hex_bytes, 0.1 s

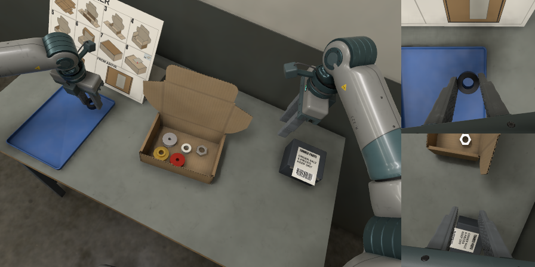R 313 570 370, -5 100 1, 27 0 96, 39. L -260 747 517, 4 99 14, 96 0 -29, 39. Camera 806, 12 86 49, 99 -14 0

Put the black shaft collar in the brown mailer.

800800800800800800B1C7DD8E4795800800800C2A
